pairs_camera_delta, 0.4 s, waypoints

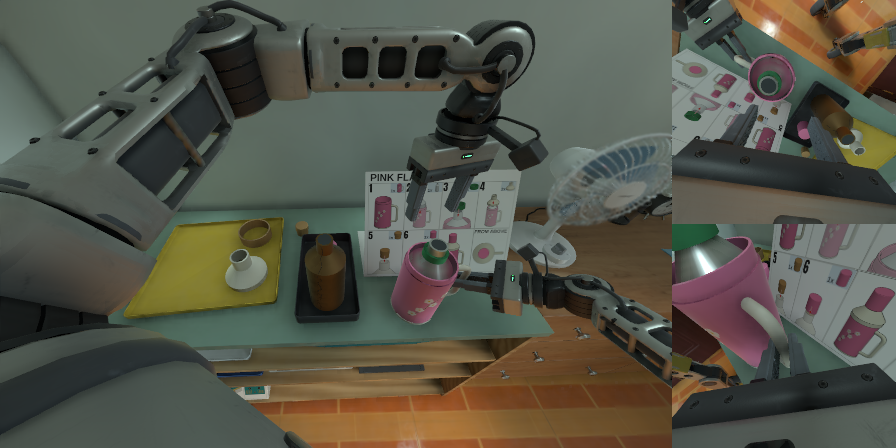R 294 134 541, -74 2 67, 54 -57 62, 14. L 166 -28 385, 0 73 68, -95 21 -22, 70. Base. Head 28 43. Camera 567, 0 -73 -68

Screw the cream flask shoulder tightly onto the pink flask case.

R: position x=+0 y=+2 z=+1 rotation rx=-0.2 ry=+0.2 rz=-0.2 grip=-14 | L: position x=-137 y=+13 z=+51 rotation rx=-0.2 ry=-14.0 rz=-13.4 | base forward=+0 left=+0 turn_left=+0.0 | head pan=-0.1 tilt=+0.0
